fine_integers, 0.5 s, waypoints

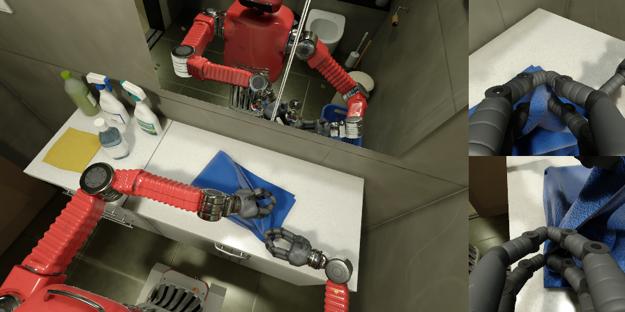R 462 -308 59, 18 90 -40, 96 -24 -11, 0, tips 18 -3 147, 18 6 148, -18 7 148, -18 -8 148. L 553 -273 143, 46 -69 -56, -83 -56 0, 0, tips 18 4 147, 18 -6 148, -18 -9 148, -18 7 148. Camera 257 -206 922, 48 11 -87, 32 -95 5
46201,-30751,5877,-17378,-12617,-10274,0,1848,-346,14722,1842,569,14804,-1842,707,14824,-1842,-811,14835,55256,-27311,14279,21516,-11473,11414,0,1850,352,14655,1842,-552,14820,-1842,-862,14782,-1842,714,14752

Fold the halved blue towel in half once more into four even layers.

46088,-31401,5794,-17382,-12612,-10274,0,1848,2412,12946,1842,-3337,12005,-1842,-3341,11957,-1842,3257,11959,57868,-29998,11846,21501,-11460,11441,0,1850,-2165,13054,1842,3425,11937,-1842,3209,12022,-1842,-3148,12091
